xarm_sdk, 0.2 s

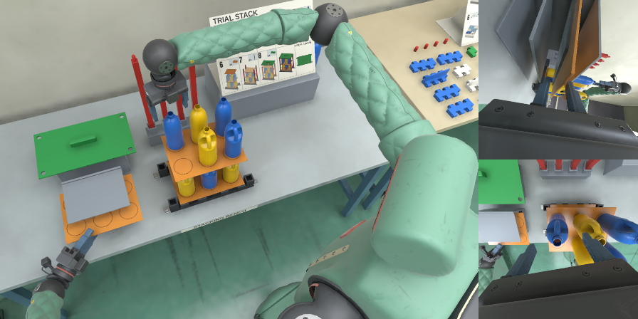R 774 21 1119, -1 0 -100, -20 -98 0, 90. L 764 409 814, 35 -94 0, 0 0 100, 30. Base. Camera 149 414 1997, 34 -40 -85, -71 -70 4
right.set_servo_cartesian([773.8, 21.3, 1118.8, 179.9, 0.3, -11.8])
right.set_gripper_position(697)
left.set_servo_cartesian([764.5, 409.2, 814.1, 90.1, 0.1, 20.4])
left.set_gripper_position(233)
base.move(0.0, 0.0, 0.0)

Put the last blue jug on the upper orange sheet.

right.set_servo_cartesian([771.8, 6.8, 1160.2, 179.9, 0.3, -11.8])
left.set_servo_cartesian([764.3, 409.3, 814.2, 90.1, 0.1, 20.4])
